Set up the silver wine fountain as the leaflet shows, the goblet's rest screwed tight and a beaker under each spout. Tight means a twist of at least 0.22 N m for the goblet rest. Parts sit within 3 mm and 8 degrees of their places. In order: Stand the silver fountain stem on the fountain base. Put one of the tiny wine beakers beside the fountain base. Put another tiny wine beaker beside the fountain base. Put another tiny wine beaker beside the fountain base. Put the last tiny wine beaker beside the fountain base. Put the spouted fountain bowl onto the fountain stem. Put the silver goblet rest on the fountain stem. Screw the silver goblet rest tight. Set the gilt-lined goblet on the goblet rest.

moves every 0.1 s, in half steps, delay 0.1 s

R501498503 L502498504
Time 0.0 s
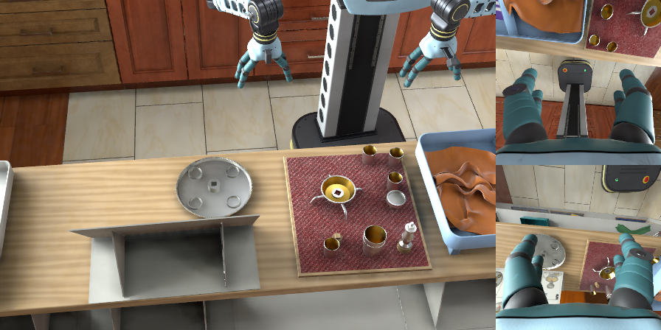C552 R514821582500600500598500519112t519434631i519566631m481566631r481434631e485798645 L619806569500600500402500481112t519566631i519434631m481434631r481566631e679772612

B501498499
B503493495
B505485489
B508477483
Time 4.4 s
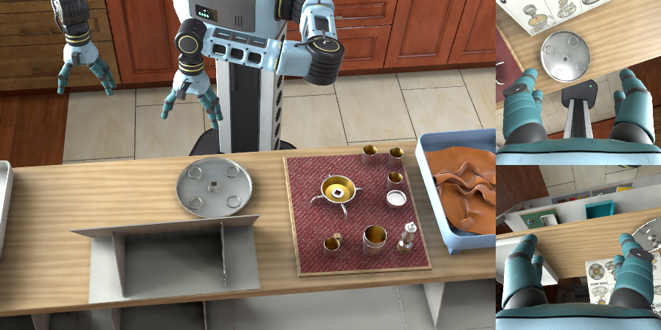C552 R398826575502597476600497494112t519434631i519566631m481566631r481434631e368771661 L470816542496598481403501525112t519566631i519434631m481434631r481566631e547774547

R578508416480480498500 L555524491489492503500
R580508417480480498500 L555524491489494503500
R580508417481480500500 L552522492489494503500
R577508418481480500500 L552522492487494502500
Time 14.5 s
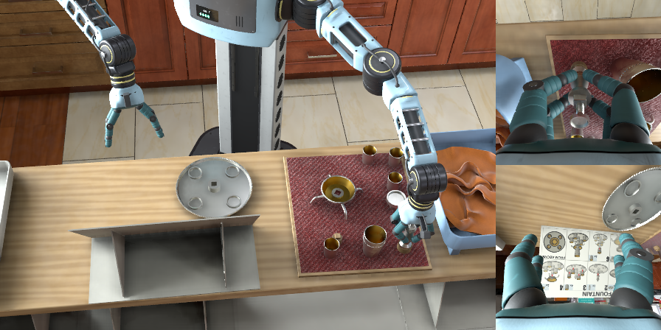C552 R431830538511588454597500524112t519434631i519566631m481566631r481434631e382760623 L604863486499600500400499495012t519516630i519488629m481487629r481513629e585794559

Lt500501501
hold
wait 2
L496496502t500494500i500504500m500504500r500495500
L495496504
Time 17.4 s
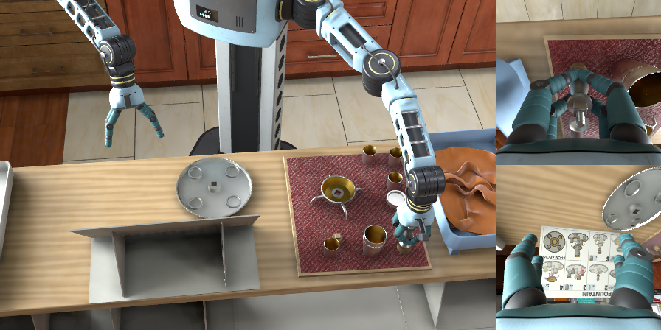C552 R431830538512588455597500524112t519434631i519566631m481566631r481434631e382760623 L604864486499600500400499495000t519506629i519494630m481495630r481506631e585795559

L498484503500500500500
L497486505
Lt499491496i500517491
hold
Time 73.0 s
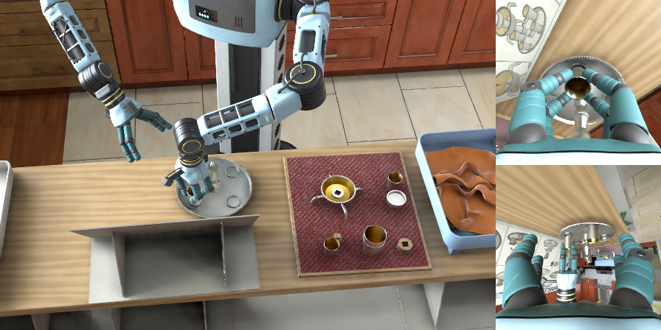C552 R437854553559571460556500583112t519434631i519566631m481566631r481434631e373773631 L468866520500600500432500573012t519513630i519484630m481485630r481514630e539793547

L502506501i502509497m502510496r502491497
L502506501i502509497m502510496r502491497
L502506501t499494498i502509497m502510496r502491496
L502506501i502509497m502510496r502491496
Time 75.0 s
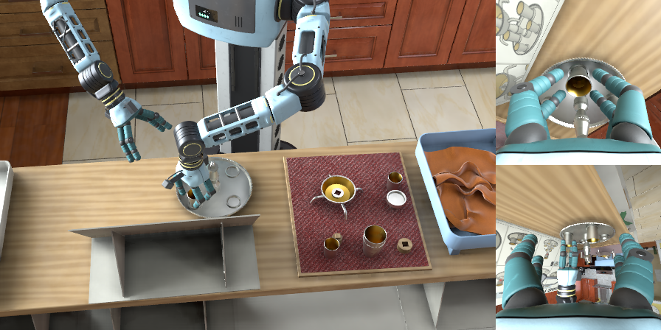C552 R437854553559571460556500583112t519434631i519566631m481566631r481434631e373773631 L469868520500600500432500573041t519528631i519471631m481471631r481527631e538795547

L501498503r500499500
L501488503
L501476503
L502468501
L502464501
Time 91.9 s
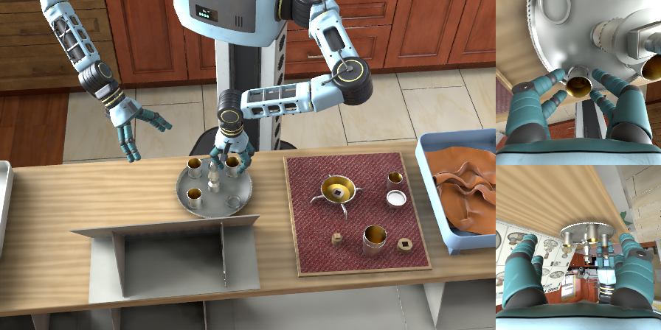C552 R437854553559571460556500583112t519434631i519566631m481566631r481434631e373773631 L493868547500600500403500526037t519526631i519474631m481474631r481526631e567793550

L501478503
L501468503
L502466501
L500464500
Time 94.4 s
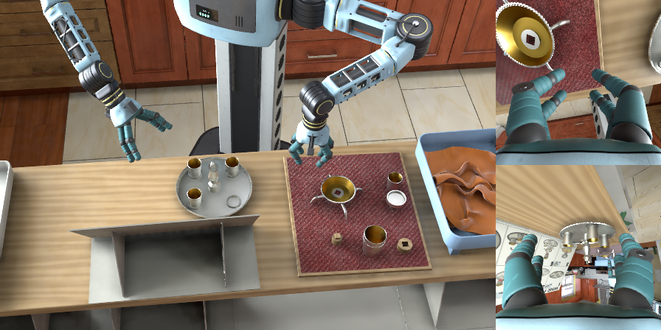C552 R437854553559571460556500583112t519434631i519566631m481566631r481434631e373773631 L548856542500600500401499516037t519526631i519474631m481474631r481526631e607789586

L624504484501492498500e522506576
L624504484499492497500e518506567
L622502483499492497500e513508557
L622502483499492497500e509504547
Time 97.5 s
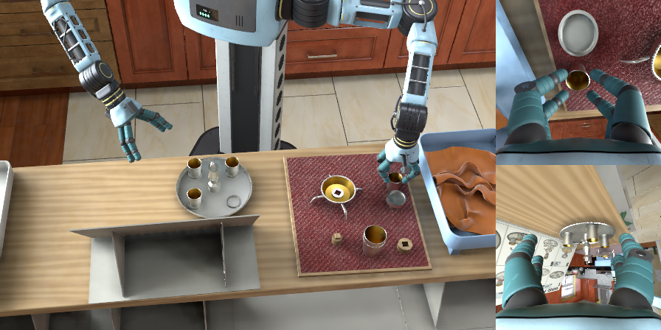C552 R437854553559571460556500583112t519434631i519566631m481566631r481434631e373773631 L603864534500600500400500505030t519524630i519478630m481477630r481521630e613790608

L499518502
hold
hold
hold
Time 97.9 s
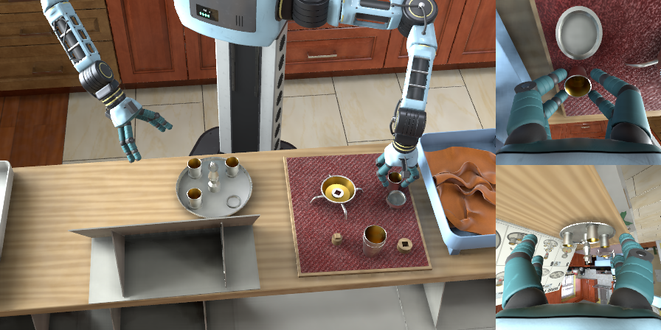C552 R437854553559571460556500583112t519434631i519566631m481566631r481434631e373773631 L603868534500600500400500504033t519525631i519476631m481476631r481524631e613790606

hold
Lt500495500i500505500m500505500r500495500
hold
Lt500495500i500505500m500505500r500495500
Lt500495500i500505500m500505500r500495500
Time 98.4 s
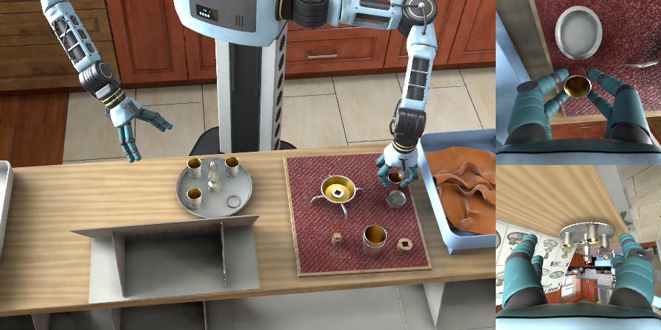C552 R437854553559571460556500583112t519434631i519566631m481566631r481434631e373773631 L603868534500600500400500504025t519520631i519479631m481479631r481521631e613790606

Lt500495500i500505500m500505500r500495500
Lt500495500i500505500m500505500r500495500
Lt500499500i500501500m500502500r500499500
Lt500497498i500505498m500505498r500495498
Lt500494497i500510496m500510496r500490496
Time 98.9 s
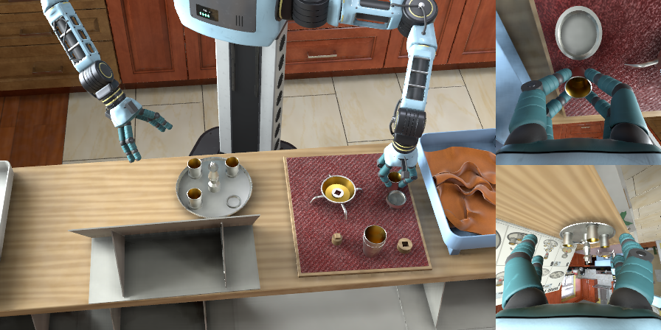C552 R437854553559571460556500583112t519434631i519566631m481566631r481434631e373773631 L603868534500600500400500504017t519516632i519483632m481483632r481517631e613790606

Lt500491496i500514494m500513494r500486494
Li500513495r500487495
hold
Lm500511496
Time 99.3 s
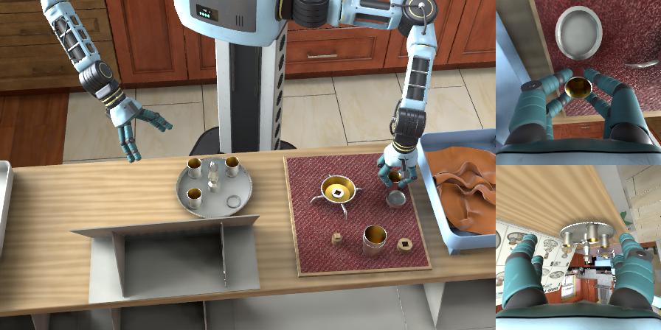C552 R437854553559571460556500583112t519434631i519566631m481566631r481434631e373773631 L603868534500600500400500504015t519515630i519484631m481485630r481516630e613790606

Lt499493498
hold
hold
L501488503
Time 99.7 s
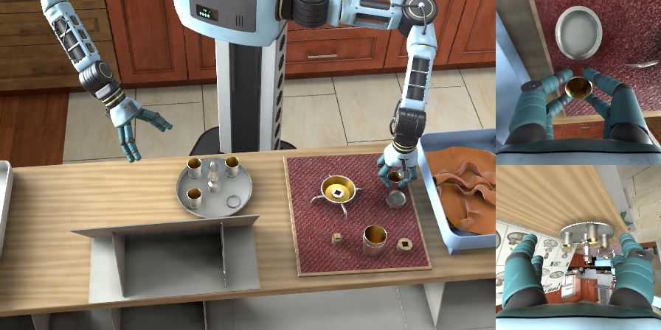C552 R437854553559571460556500583112t519434631i519566631m481566631r481434631e373773631 L603868534500600500400500504014t519514630i519485631m481486630r481515630e613790606

L501478503e500506507
L499470502
L499468502
L499468502
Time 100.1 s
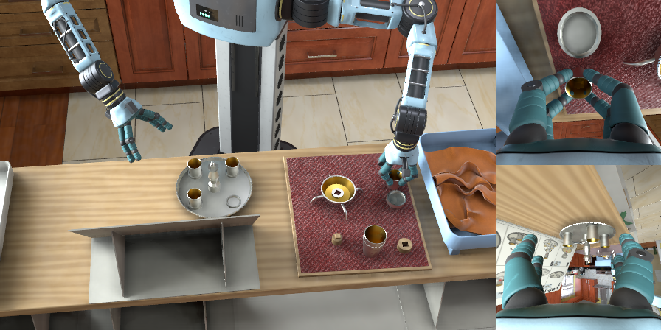C552 R437854553559571460556500583112t519434631i519566631m481566631r481434631e373773631 L603866534500600500400500504013t519514630i519485631m481486630r481515630e613790607

L499470502
L498478503
hold
L499494502
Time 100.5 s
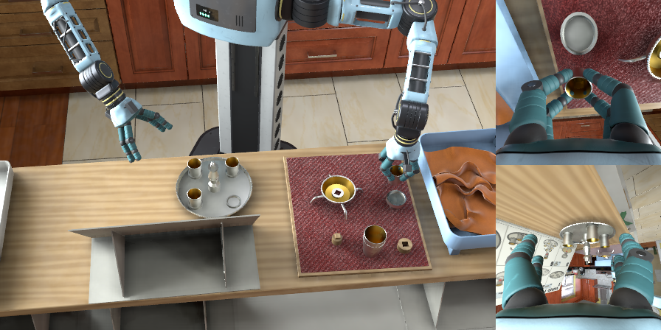C552 R437854553559571460556500583112t519434631i519566631m481566631r481434631e373773631 L603861534500600500400500504013t519514630i519485630m481486630r481515630e613790608

hold
hold
L486486501
L471474499
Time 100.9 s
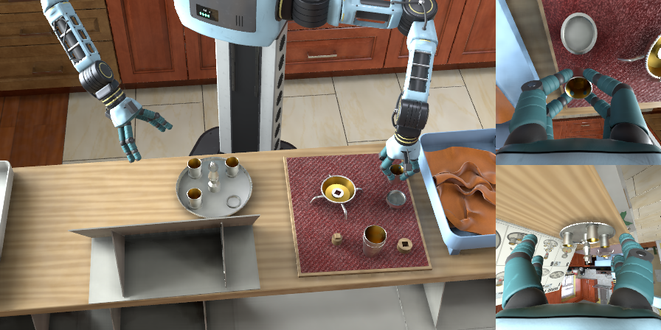C552 R437854553559571460556500583112t519434631i519566631m481566631r481434631e373773631 L603861534500600500400500504013t519514630i519485630m481486630r481515630e613790608

L460464497
L451462496
L430472495500496500500m501509497
L405484492500490500500
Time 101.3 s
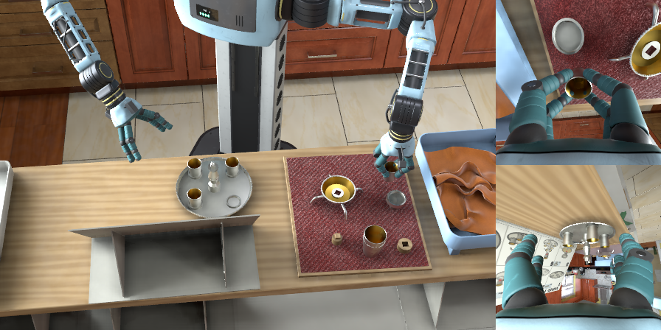C552 R437854553559571460556500583112t519434631i519566631m481566631r481434631e373773631 L598857533500600500400500504013t519514630i519485630m481486630r481515630e613790607

L387496490502486501500
L378500490502484501500
L378500490500484500500
L378500490500484500500
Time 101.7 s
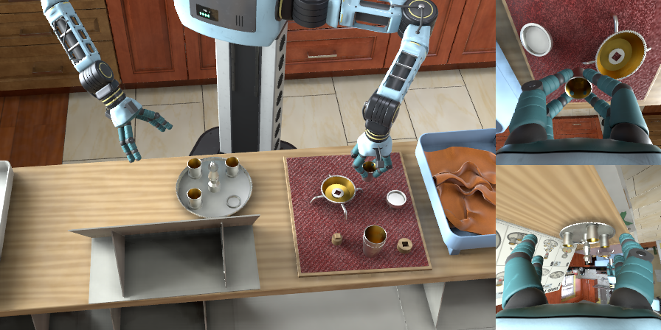C552 R437854553559571460556500583112t519434631i519566631m481566631r481434631e373773631 L581855531500600501400500498013t519514630i519485630m481486630r481515630e612789600

L379500488500484500500
L379502488499484502500
L379502488499484502500
L378502490499484502500
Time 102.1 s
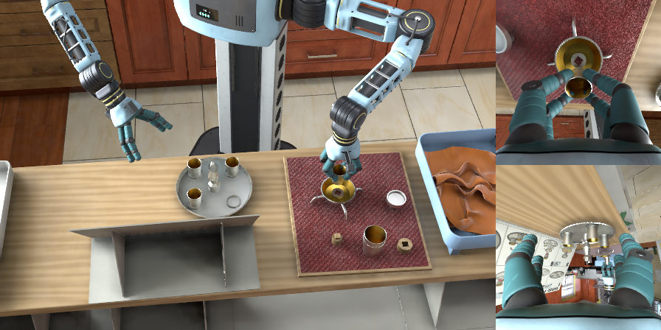C552 R437854553559571460556500583112t519434631i519566631m481566631r481434631e373773631 L561855529501600501401501489013t519514630i519485630m481486630r481515630e608788587

L378502490499484502500e448496412
L378502490499484502500e439494412
L379502488499484502500e432492415
L381500489499484502500e423494419
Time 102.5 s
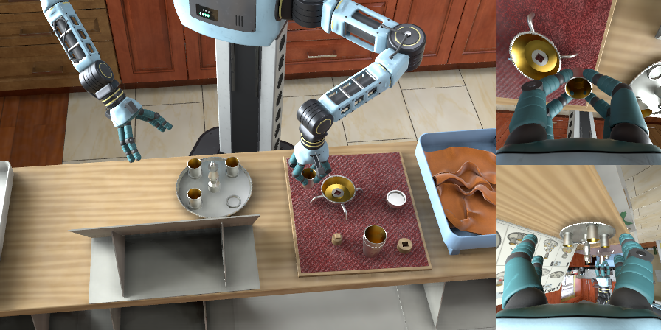C552 R437854553559571460556500583112t519434631i519566631m481566631r481434631e373773631 L541856526500600501402501479013t519514630i519485630m481486630r481515630e600788573

L381500489499484502500
L380500491499484502500
L378500490499484502500
L381502489499484502500
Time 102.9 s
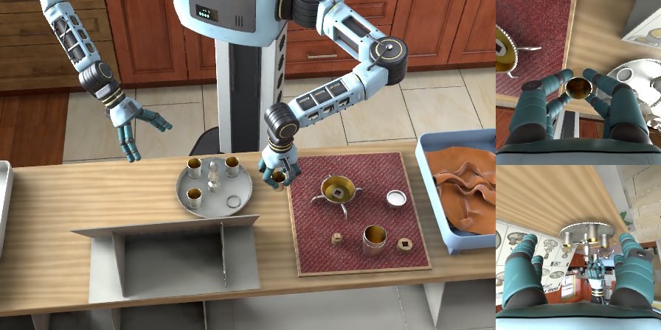C552 R437854553559571460556500583112t519434631i519566631m481566631r481434631e373773631 L521856524500600501404501470013t519514630i519485630m481486630r481515630e587787560

L397510492499488502500
L417520494499490502500i501512495m501509497r501489495
L433528499499492502500
L442532500
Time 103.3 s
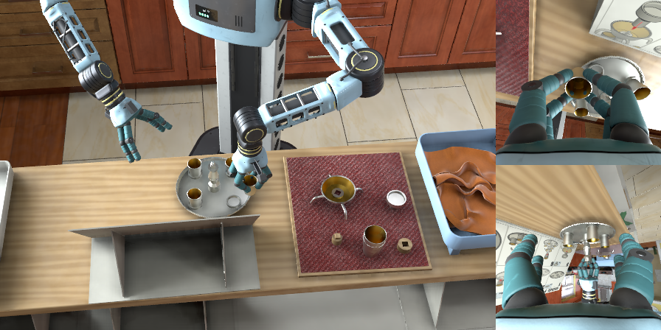C552 R437854553559571460556500583112t519434631i519566631m481566631r481434631e373773631 L505857522500600501407501464013t519514630i519485630m481486630r481515630e573788552

L458530500
L474526501
L487522502
L492520502t499495498i501512495m501509497r501489496e486504496
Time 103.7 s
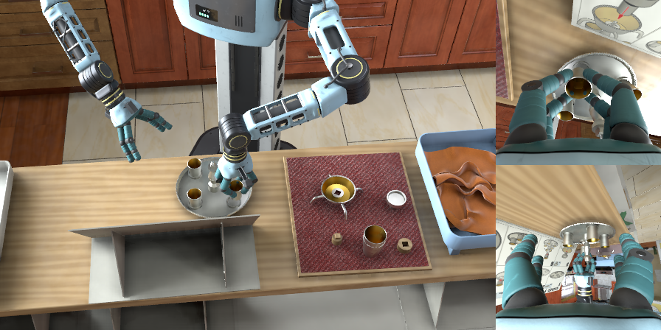C552 R437854553559571460556500583112t519434631i519566631m481566631r481434631e373773631 L495863522500600501408500461013t519514630i519485630m481486630r481515630e565791549

hold
hold
L499500502500498500500i501512495m501509497r501489496
Li501512495m501509497r501489495
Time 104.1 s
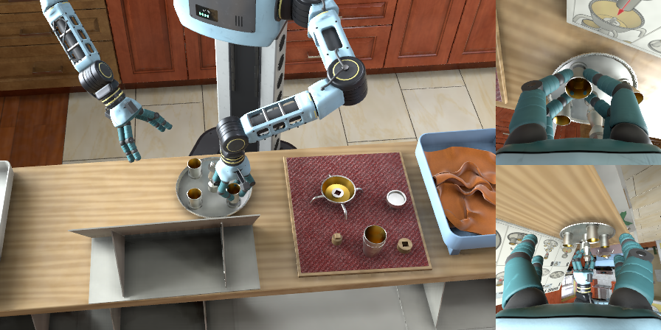C552 R437854553559571460556500583112t519434631i519566631m481566631r481434631e373773631 L494865522500600501408500461013t519514630i519485630m481486630r481515630e563791549

Li501512495m501509497r501488495
Li501512495m501509497r501488495
Li501512495m501509497r501489495
Li501512495m501509497r501489496
Li501512495m501509497r501489496
L502500501i501512495m501509497r501489496
L504500500i501512495m501509497r501488495
Li501512495m501509497r501488495
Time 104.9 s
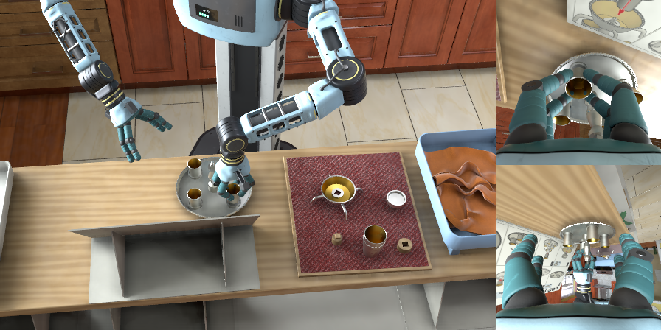C552 R437854553559571460556500583112t519434631i519566631m481566631r481434631e373773631 L494866522500600501408500460013t519514630i519485630m481486630r481515630e563791549

Li501512495m502509497r501488495
Li501512495m502509497r502488495
Li502512495m502509497r502488495
Li502512495m502509497r502488496
Li502512495m502509497r502488496
Li502512495m502509497r502488496
L501500503i502512495m502509497r502488495
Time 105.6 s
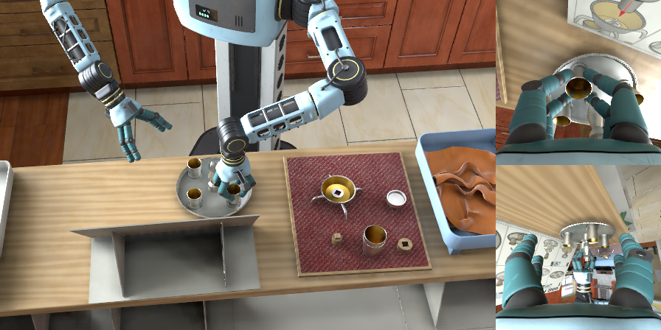C552 R437854553559571460556500583112t519434631i519566631m481566631r481434631e373773631 L495866522500600501408500460013t519514630i519485630m481486630r481515630e564791549

L499502502i502512495m502509497r502488495
Li502512495m502509497r502488495
L499502502i502512495m502509497r502488495
L499504502i502512495m502509497r502488495
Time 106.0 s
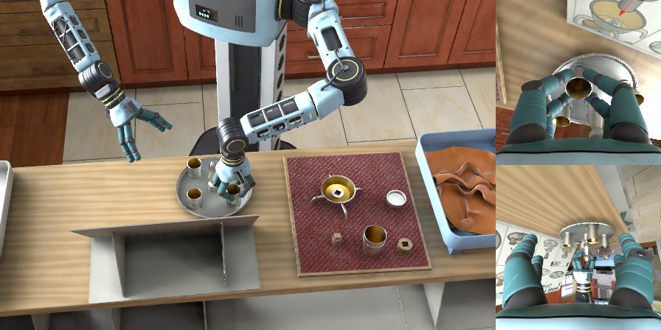C552 R437854553559571460556500583112t519434631i519566631m481566631r481434631e373773631 L494866521500600501408500460013t519514630i519485630m481486630r481515630e563792549

L499506502i502512495m502509497r502488495
L501506503i502512495m502509497r502488495
L501506503i502512495m502509497r502488495
L501506503i502512495m502509497r502488495
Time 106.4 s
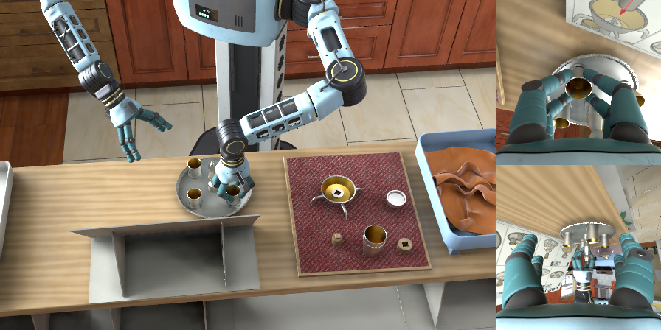C552 R437854553559571460556500583112t519434631i519566631m481566631r481434631e373773631 L494867521500600501408500460013t519514630i519485630m481486630r481515630e563792549

L501506503i502512495m502509497r502488495
Li502512495m502509497r502488495
Li502512495m502509497r502488495
Li502512495m502509497r502488495
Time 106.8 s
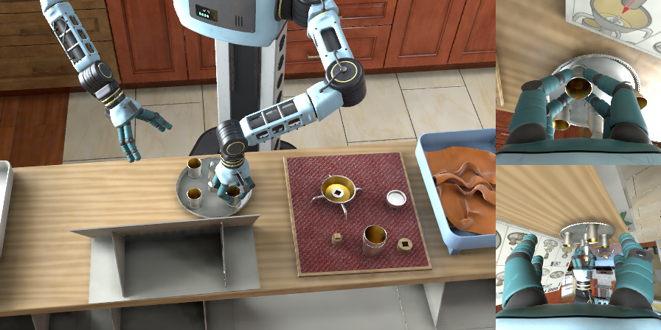C552 R437854553559571460556500583112t519434631i519566631m481566631r481434631e373773631 L494868522500600501408500460013t519514630i519485630m481486630r481515630e563792549

Li502512495m502509497r502488495
L502498501i502512495m502509497r502488495
Lt499496499i502509497m502507498r502491497
L502500501t500499500i501503499m501502499r501497499
Lt500501500i500499500m500499500r500501500
Lt500503500i500497500m500497500r500503500
Lt500505500i500495500m500495500r500505500
Lt499511500i500490500m500489500r500510500
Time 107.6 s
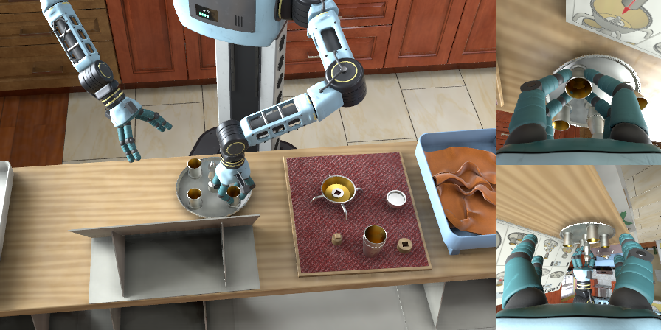C552 R437854553559571460556500583112t519434631i519566631m481566631r481434631e373773631 L494868522500600501408500460017t520516630i519483631m481484631r481517631e563793549

Li500491500m500490500r500509500
Li500494500m500493500r500506500
Lt500502500i500498500m500498500r500502500
hold
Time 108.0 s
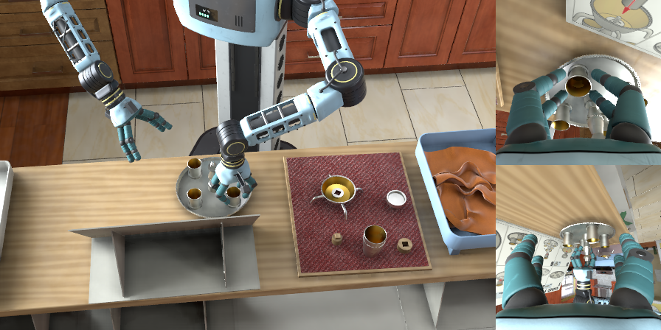C552 R437854553559571460556500583112t519434631i519566631m481566631r481434631e373773631 L494868522500600501408500460035t519525630i519475631m481475631r481525631e563793549

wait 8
L501496503
L501488503
L502476501
L502468501
L502464501
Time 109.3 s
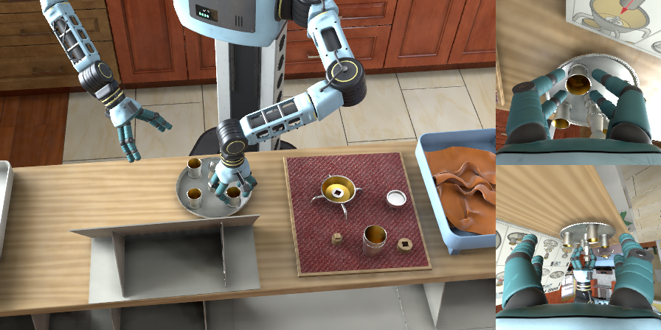C552 R437854553559571460556500583112t519434631i519566631m481566631r481434631e373773631 L494867522500600501408500460037t519526630i519474631m481474631r481526631e563792549

L502464501
L500464500
hold
L501486503
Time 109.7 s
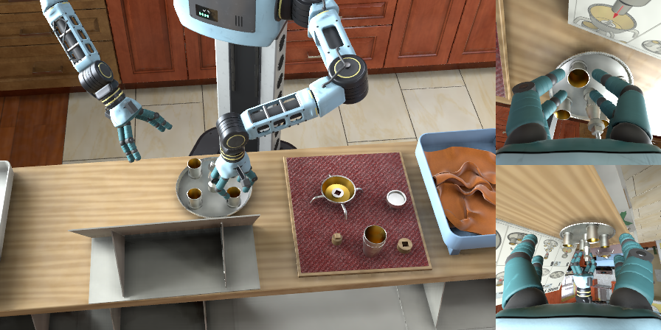C552 R437854553559571460556500583112t519434631i519566631m481566631r481434631e373773631 L494861521500600501408500460037t519526630i519474631m481474631r481526631e564790549

hold
hold
hold
L528490503500510500500t500507500i500493500m500493500r500507500
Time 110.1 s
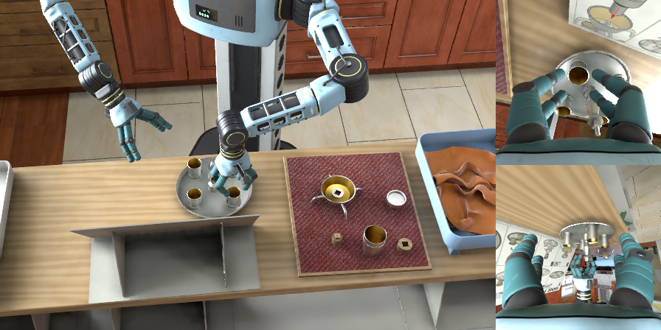C552 R437854553559571460556500583112t519434631i519566631m481566631r481434631e373773631 L494859522500600501408500460037t519526630i519474631m481474631r481526631e564789549

L554482507500518500500t500519500i500481500m500481500r500519500
L578476507500524500500t500529500i500470500m500470500r500530500
L585474509500526500500t500525500i500474500m500474500r500526500
L586482508500530500500
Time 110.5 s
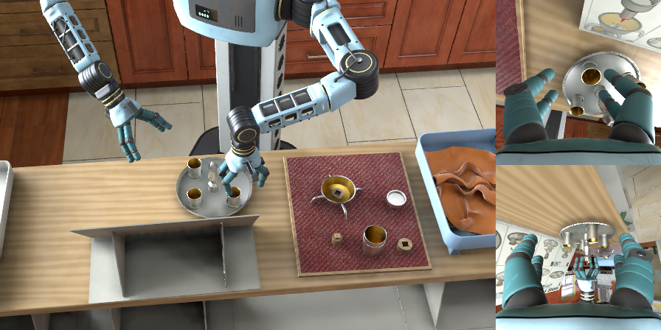C552 R437854553559571460556500583112t519434631i519566631m481566631r481434631e373773631 L503857522500600500405500469079t519549631i519453632m481454632r481547632e571788551

L582492507500532500500
L579498505500534500500
L576502506501534498500
L577502504501536498500m500499500
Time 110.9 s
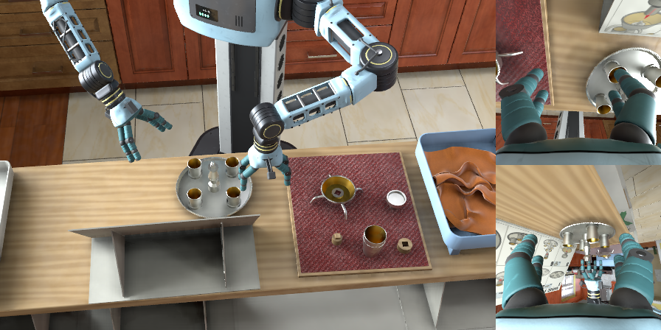C552 R437854553559571460556500583112t519434631i519566631m481566631r481434631e373773631 L516855523499600500401499487100t519558631i519442631m481443631r481558631e582788557

L579502505501536498500
L579502505500534500500
L579502505500534500500
L579502505500534500500
